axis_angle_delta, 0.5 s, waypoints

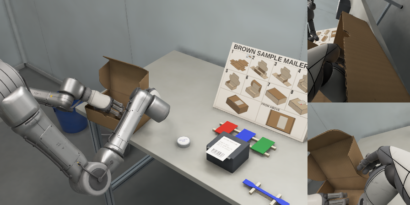R 608 -169 956, -12 86 -50, 99 14 0, 85, tips 10 0 134, 24 102 135, 6 102 136, -11 103 131. L 601 -4 819, 57 6 -82, -24 97 -9, 54, tips 13 -16 134, 25 -86 135, 6 -86 135, -11 -86 131. Base. Camera -249 -1177 1846, 56 60 -57, 69 -72 -8

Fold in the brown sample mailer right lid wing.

right position: 3.8 5.5 0.2; rotation: -0.35 -0.32 -0.88 0.1; thumb: 0.0 0.1 0.0; index: 0.1 0.1 0.1; middle: 0.0 0.0 0.0; ring: 0.0 0.0 0.0
left position: 0.0 0.2 -1.0; rotation: 0.10 0.99 -0.10 0.7; gripper: 5.3; thumb: 0.0 -0.1 -0.1; index: 0.2 0.2 0.1; middle: 0.0 0.0 0.0; ring: 0.0 0.0 0.0
base: 0.0 0.0 0.0
